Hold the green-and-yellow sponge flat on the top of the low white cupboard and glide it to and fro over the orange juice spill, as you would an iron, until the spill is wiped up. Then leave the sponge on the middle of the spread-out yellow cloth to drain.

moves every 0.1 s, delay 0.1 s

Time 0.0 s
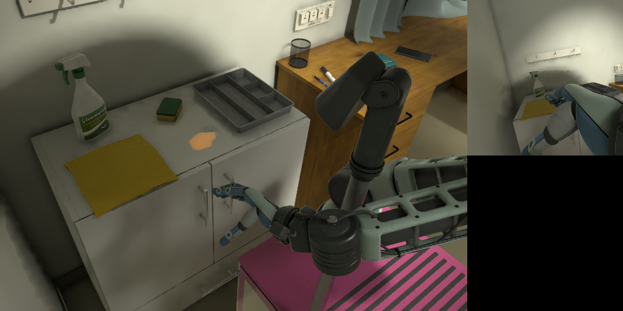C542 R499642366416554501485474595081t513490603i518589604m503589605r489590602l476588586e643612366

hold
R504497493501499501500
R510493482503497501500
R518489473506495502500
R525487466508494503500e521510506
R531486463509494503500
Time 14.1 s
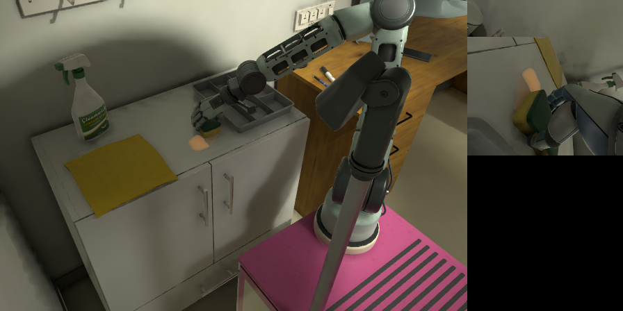C542 R483692497469591528419490442050t512506604i518569606m503568605r489564603l477564592e610603508

R516500475
R520501470
R520501470
R517501475
R512501482
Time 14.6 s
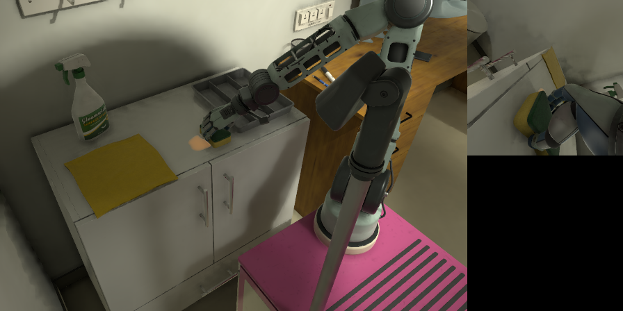C542 R492692484469591528419490442050t511506604i518569606m503568605r489564603l477564592e614595497

R503500492
R494500502
R484500511
R475500518
R471500522
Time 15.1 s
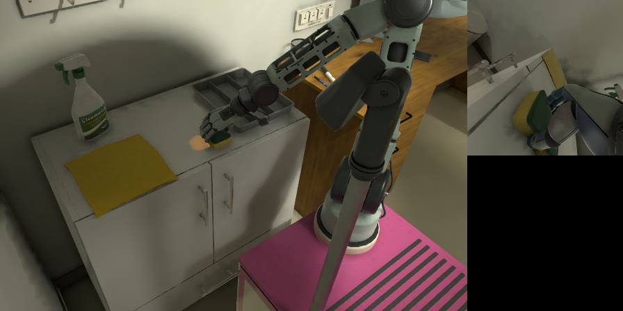C542 R487692486469591528419490442050t513506604i518569606m503568605r489564603l477564592e610595498

R470500522
R475500519
R482500513
R491500503
R499500492
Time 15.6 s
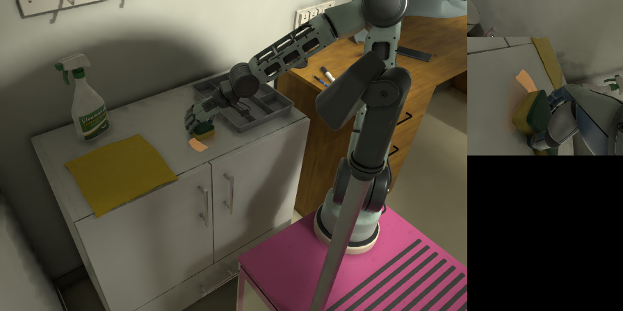C542 R477692494469591528419490442050t513505604i518568606m503568605r489564603l477564592e602599506

R505500479
R509500467
R511500462
R512500462
R510500469
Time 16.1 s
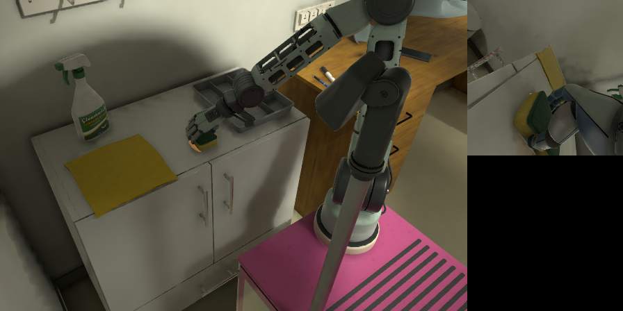C542 R481692480469591528419490442050t511506604i518568606m503568605r489564603l477564592e600591493

R507501477
R502501489
R497500500
R491500510
R487499517
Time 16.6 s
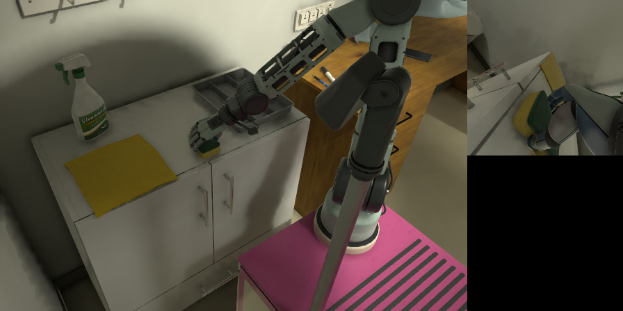C542 R482692473469591528419490442050t512505604i518568606m503568605r489564603l477564592e598586484

R484499522
R484500523
R487500518
R491500512
R496500504
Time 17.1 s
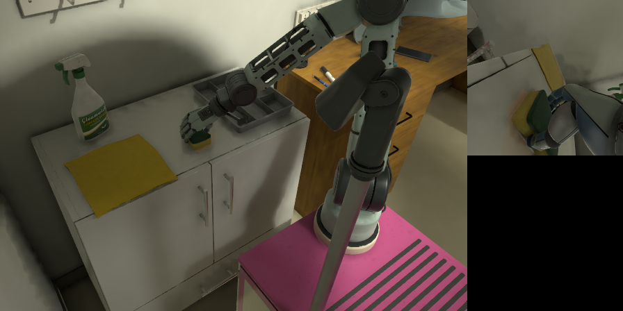C542 R474692484469591528419490442050t513505604i518568606m503568605r489564603l477564592e595592495

R502500496
R508500488
R513500481
R515500477
R515500477
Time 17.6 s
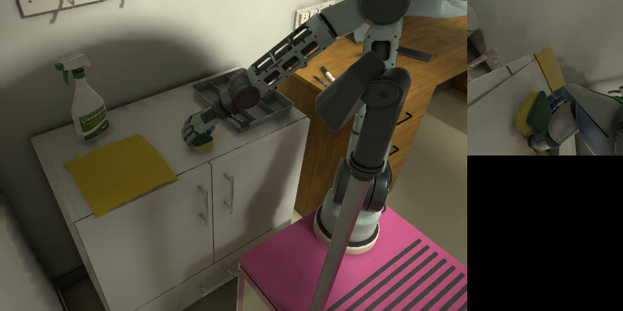C542 R478692479469591528419490442050t511506604i518568606m503568605r489564603l477564592e596589492

R512501481
R509501486
R505500492
R503500497
R501501498
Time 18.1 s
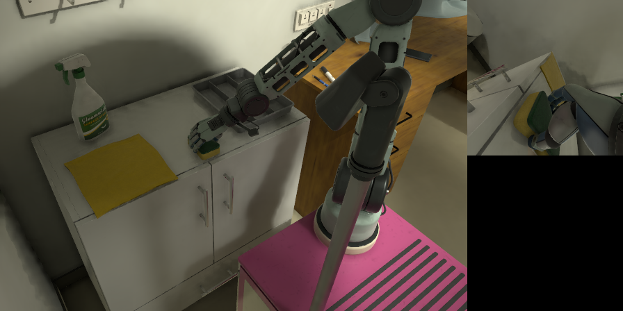C542 R483692472469591528419490442050t511506604i518568606m503568605r489564603l477564592e598585482

hold
hold
R500498499
R497490497
R492482495
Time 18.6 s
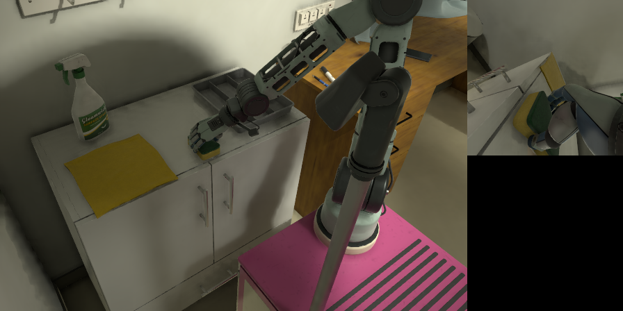C542 R483692471469591528419490442050t512505604i518569606m503568605r489564603l477564592e598585482

R480476490500498500500
R469474485500495500500
R462481482500495501500
R458490481500495501500
R456495479500494500500
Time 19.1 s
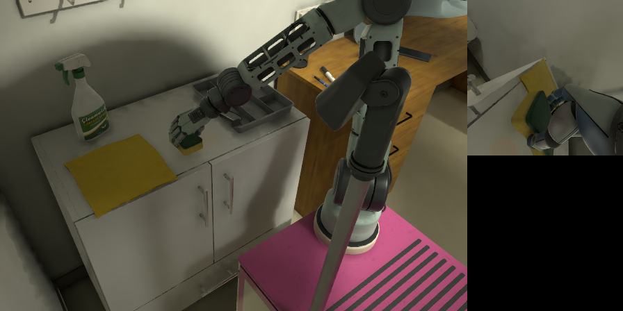C542 R468681465467591526423490437050t513505604i518569606m503568605r489564603l477564592e593587487

R457497480500494500500
R457496480500495501500
R457496479500495501500e457512507
R457498480500495501500
R459500481500495500500
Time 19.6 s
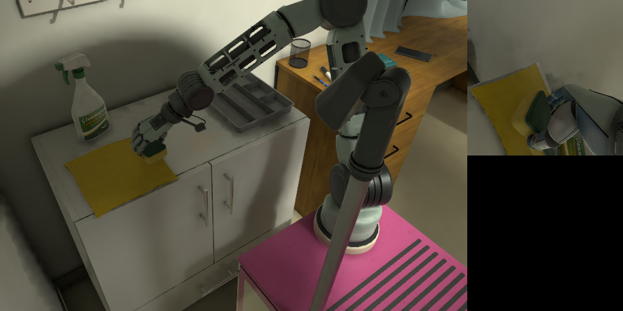C542 R441680452465591522430490429050t513506604i518569606m503568605r489564603l477564592e564593492

R464507483500496500500
R473515487500498501500
R483517491
R492514495
R497511498
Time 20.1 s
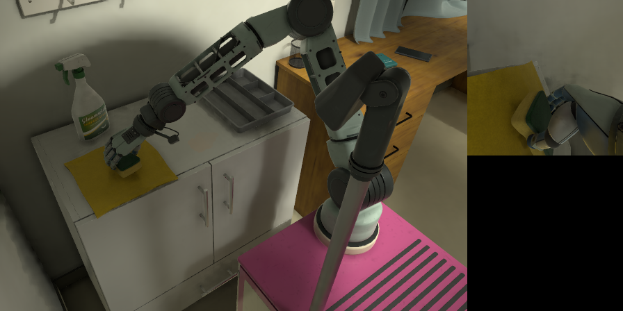C542 R428688446464591520433490426050t513506604i518569606m503568605r489564603l477564592e548598490

R499509499
hold
R500500499
hold
hold
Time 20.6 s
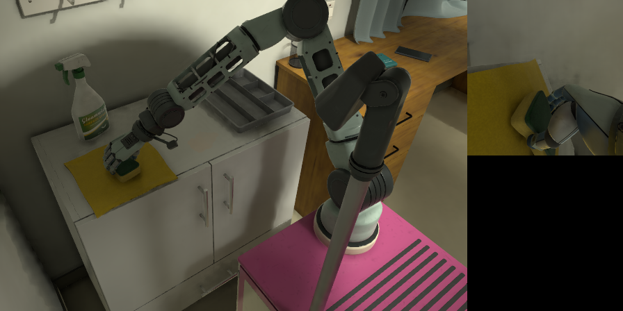C542 R427691446464591520433490426050t513506604i518569606m503568605r489564603l477564592e547598489

hold
hold
R501499500
hold
hold
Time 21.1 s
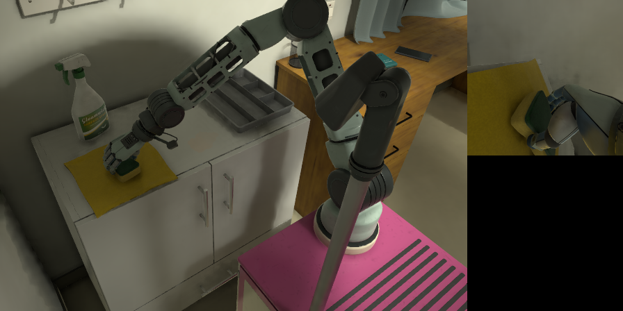C542 R427691446464591520433490426050t513506604i518569606m503568605r489564603l477564592e547598489

hold
Rt500504500i500501500m500501500r500501500l500502500
Rt500496501i500508501m500509501r500510501l500511499
Rt500487500i500517500m500518501r500520501l500521496
Rt500485499i500517499m500519500r501521499l500521494
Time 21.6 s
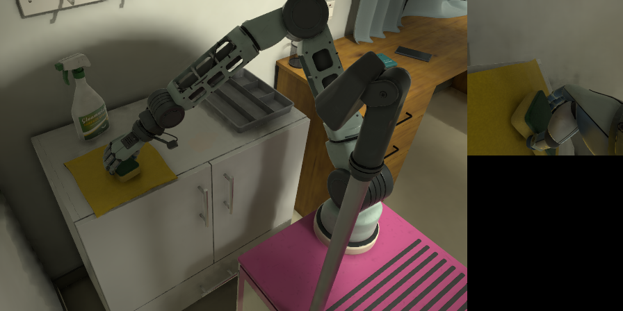C542 R427691446464591520433490426065t513500605i518578607m503577606r489574604l476575591e547598489

Rt500488498i500512498m500513499r501517498
hold
Rt500498499r500503499
hold
R502495499
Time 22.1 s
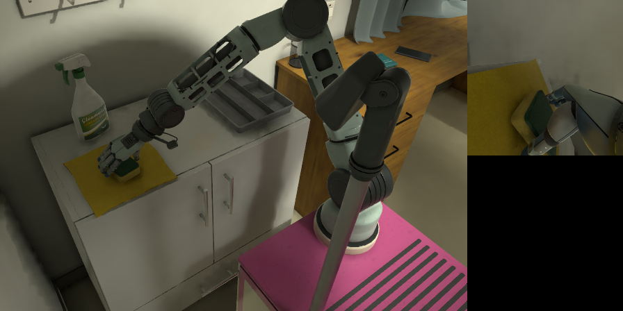C542 R427691446464591520433490426081t513489603i518588605m503590605r490590602l477588586e547598489

R504488498
R507479496
R510471496
R515465496
R520464497
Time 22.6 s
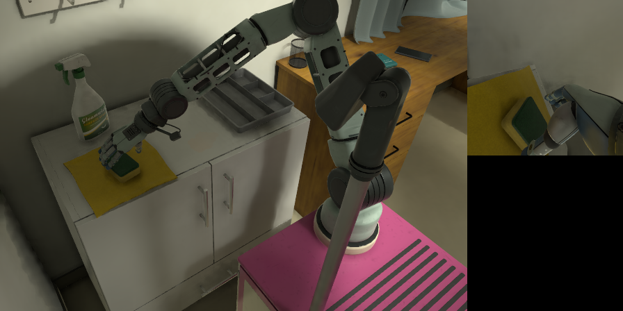C542 R430680445464591520433490426081t513489603i518588605m503590605r490590602l477588586e552596490

R524464498
R527465499
R525470499
R521476499
R514484499
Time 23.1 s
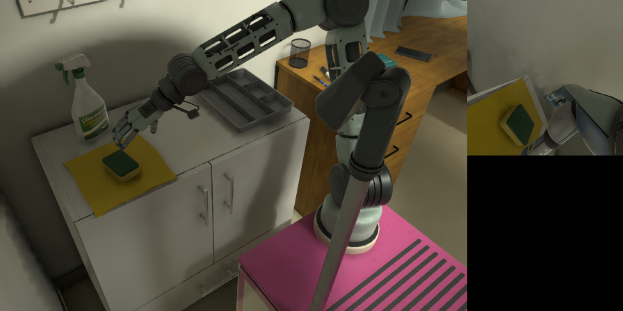C542 R444661445463591520433490426081t513489603i518588605m503590605r490590602l477588586e572592492

R506492499
R501498499501499499500
hold
R500499499500500500500
hold
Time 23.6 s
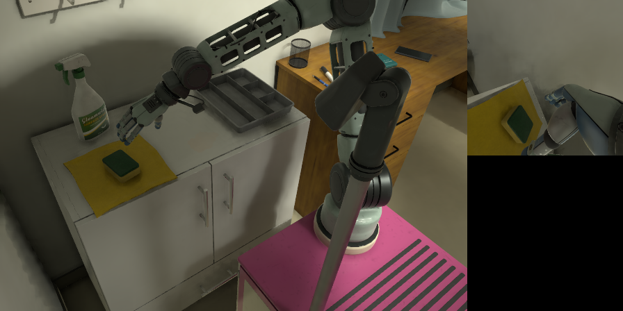C542 R446659445464591521434490426081t513489603i518588605m503590605r490590602l477588586e573592493

hold
hold
hold
hold
hold
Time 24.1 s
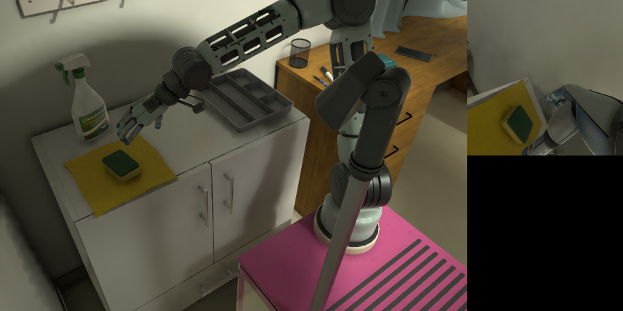C542 R446659445464591520434490426081t513489603i518588605m503590605r490590602l477588586e573592493

hold
hold
hold
hold
hold
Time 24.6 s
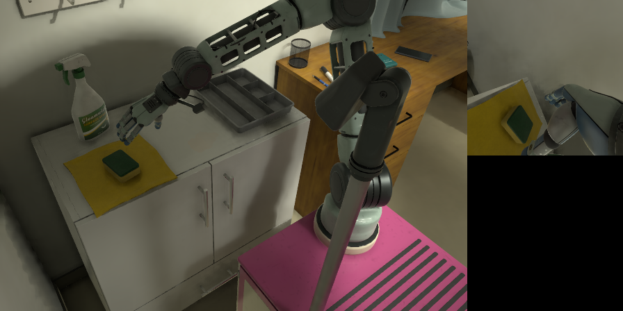C542 R446659445464591520434490426081t513489603i518588605m503590605r490590602l477588586e573592493

hold
hold
hold
hold
hold
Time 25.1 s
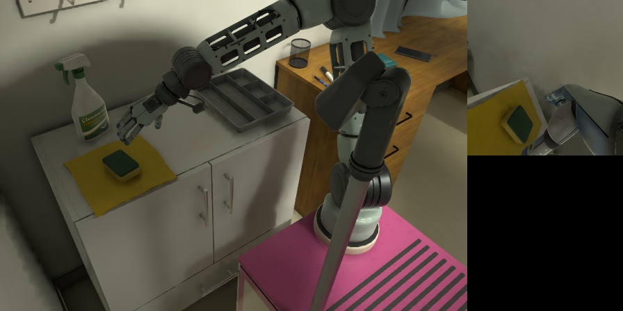C542 R446659445464591520434490426081t513489603i518588605m503590605r490590602l477588586e573592493

done
